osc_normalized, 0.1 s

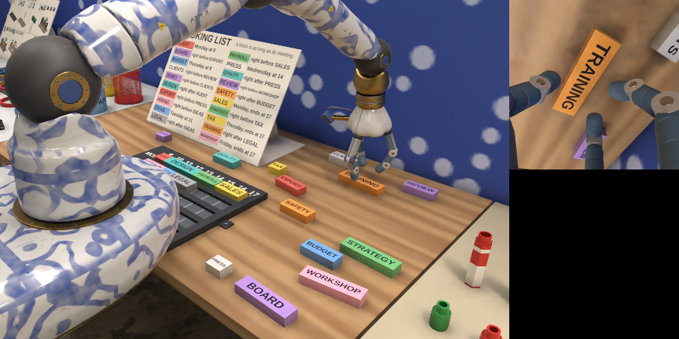R 684 -109 49, 12 -1 -99, 99 -8 12, 47, tips 0 -45 147, 21 13 147, -21 13 146. Base. Camera -199 -583 514, 66 61 -44, 68 -73 1

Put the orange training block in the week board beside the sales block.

[0.001, 0.000, -0.011, 0.000, 0.000, 0.000, 0.34, 0.000, 0.000, 0.000, 0.000, 0.000, 0.000, 0.000, 0.000, 0.000, 0.000, 0.000, 0.000]
